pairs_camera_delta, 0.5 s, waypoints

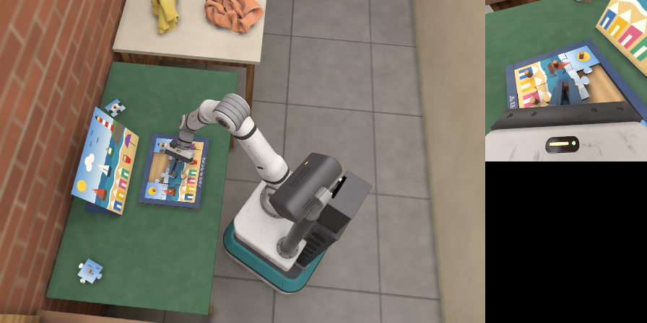R -292 50 1621, -35 90 25, -91 -39 14, 10. Base. Camera 1560, 1 -39 -92

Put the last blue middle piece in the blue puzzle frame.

position x=+0 y=+4 z=+11 grip=-10 | base forward=+0 left=+0 turn_left=+0.0
